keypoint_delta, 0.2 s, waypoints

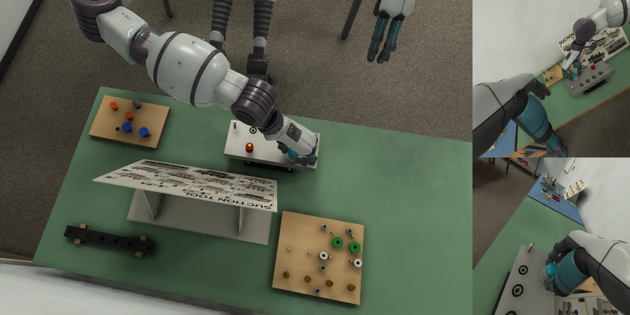R 132 868 346, 0 100 1, 89 0 -45, 25, tips 21 35 153, 34 81 154, 8 80 154. L 326 663 580, 0 100 0, 19 0 98, 119, tips 21 14 152, 30 -130 154, 6 -130 154. Base. Camera 1772, -3 93 36, 100 3 0

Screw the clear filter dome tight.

R500500500515500495484500501t501515496i499494498m500494498 L500500500 B500500500
